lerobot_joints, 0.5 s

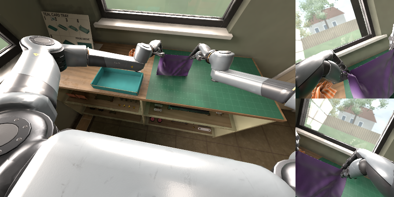R joints 61 70 -81 98 1 -22 112, 706 -172 1002, 40 33 -85, 90 1 43, 0, tips 15 39 125, 24 52 125, 6 52 127, -13 48 121. L joints 75 53 -94 96 2 -39 121, 704 30 1000, 41 -33 -85, -90 -1 -43, 0, tips 14 -39 124, 24 -49 125, 6 -50 125, -13 -47 121. Torso joints 677. Base. Head 10 60. Camera 116 12 1415, 49 9 -87, 17 -98 0
{"right_j1.pos": 60.9, "right_j2.pos": 70.0, "right_j3.pos": -81.4, "right_j4.pos": 98.3, "right_j5.pos": 1.0, "right_j6.pos": -22.5, "right_j7.pos": 112.0, "right_grip.pos": 0, "right_thumb_x.pos": 15.2, "right_thumb_y.pos": 39.1, "right_thumb_z.pos": 125.3, "right_index_x.pos": 23.9, "right_index_y.pos": 51.7, "right_index_z.pos": 125.2, "right_middle_x.pos": 5.6, "right_middle_y.pos": 52.4, "right_middle_z.pos": 126.5, "right_ring_x.pos": -12.6, "right_ring_y.pos": 48.0, "right_ring_z.pos": 121.2, "left_j1.pos": 74.5, "left_j2.pos": 52.8, "left_j3.pos": -93.5, "left_j4.pos": 96.4, "left_j5.pos": 2.4, "left_j6.pos": -38.6, "left_j7.pos": 120.9, "left_grip.pos": 0, "left_thumb_x.pos": 14.5, "left_thumb_y.pos": -38.6, "left_thumb_z.pos": 124.0, "left_index_x.pos": 23.7, "left_index_y.pos": -49.4, "left_index_z.pos": 124.6, "left_middle_x.pos": 5.6, "left_middle_y.pos": -50.4, "left_middle_z.pos": 124.9, "left_ring_x.pos": -12.6, "left_ring_y.pos": -47.2, "left_ring_z.pos": 120.9, "t1.pos": 677.3, "forward.pos": 0.0, "left.pos": 0.0, "turn_left.pos": 0.0, "pan.pos": 10.0, "tilt.pos": 60.1}

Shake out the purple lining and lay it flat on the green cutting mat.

{"right_j1.pos": 51.6, "right_j2.pos": 70.7, "right_j3.pos": -76.4, "right_j4.pos": 102.4, "right_j5.pos": -9.2, "right_j6.pos": -25.9, "right_j7.pos": 115.8, "right_grip.pos": 0, "right_thumb_x.pos": 18.4, "right_thumb_y.pos": 61.9, "right_thumb_z.pos": 117.6, "right_index_x.pos": 22.8, "right_index_y.pos": 41.9, "right_index_z.pos": 121.1, "right_middle_x.pos": 5.6, "right_middle_y.pos": 44.1, "right_middle_z.pos": 122.6, "right_ring_x.pos": -13.1, "right_ring_y.pos": 48.2, "right_ring_z.pos": 121.2, "left_j1.pos": 69.6, "left_j2.pos": 53.2, "left_j3.pos": -93.5, "left_j4.pos": 100.2, "left_j5.pos": -5.3, "left_j6.pos": -43.4, "left_j7.pos": 124.0, "left_grip.pos": 0, "left_thumb_x.pos": 18.1, "left_thumb_y.pos": -55.6, "left_thumb_z.pos": 118.1, "left_index_x.pos": 22.8, "left_index_y.pos": -39.9, "left_index_z.pos": 120.8, "left_middle_x.pos": 5.6, "left_middle_y.pos": -45.4, "left_middle_z.pos": 122.4, "left_ring_x.pos": -12.2, "left_ring_y.pos": -47.2, "left_ring_z.pos": 120.9, "t1.pos": 677.6, "forward.pos": 0.0, "left.pos": 0.0, "turn_left.pos": 0.0, "pan.pos": 9.9, "tilt.pos": 60.0}
